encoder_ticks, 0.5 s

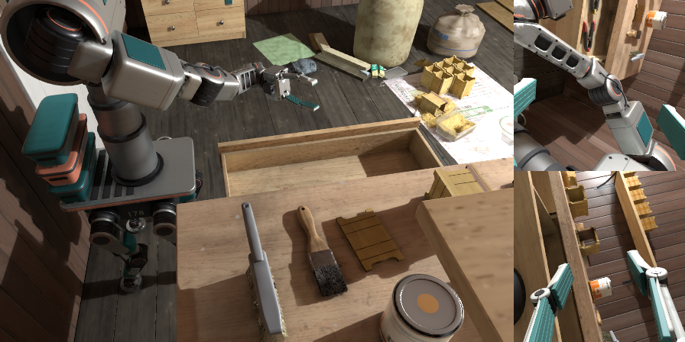R joints 53 -12 -95 41 47 -165 96, 645 -147 184, 56 -81 18, -9 15 98, 72. L joints 67 58 -52 122 -82 72 -143, 440 110 419, 0 -85 -53, -1 -53 85, 144. Torso joints 307. Camera 365 -1098 884, 7 69 -72, 99 -15 -4
2653,1914,973,2519,2587,172,3141,72,2812,2713,1459,3438,1120,2864,423,144,307

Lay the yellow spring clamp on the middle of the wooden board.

2660,1904,939,2500,2619,180,3154,72,2776,2700,1486,3430,1103,2881,418,144,359
